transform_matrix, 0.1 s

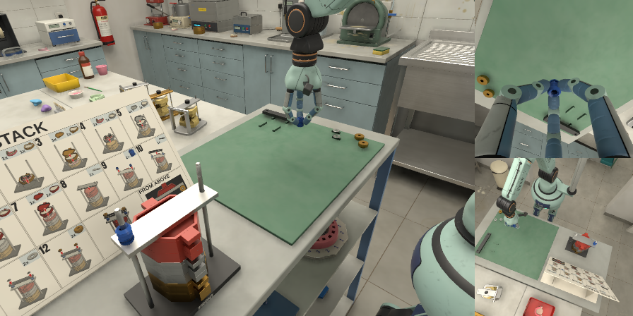R 434 -67 125, 0 -1 -100, 99 15 0, 14, tips 0 -15 146, 14 8 146, -13 7 146. Base. Camera 49 588 476, 59 -61 -53, -74 -67 -5
matrix: -0.146 0.989 -0.001 0.434 0.989 0.146 -0.006 -0.067 -0.006 -0.002 -1.000 0.125; gripper: 0.014; thumb: 0.000 -0.015 0.146; index: 0.014 0.008 0.146; middle: -0.013 0.007 0.146
base: 0.000 0.000 0.000

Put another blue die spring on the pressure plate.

matrix: -0.257 0.966 -0.003 0.426 0.966 0.257 -0.004 -0.016 -0.003 -0.004 -1.000 0.143; gripper: 0.000; thumb: 0.000 -0.003 0.140; index: -0.001 -0.002 0.138; middle: 0.002 -0.002 0.137
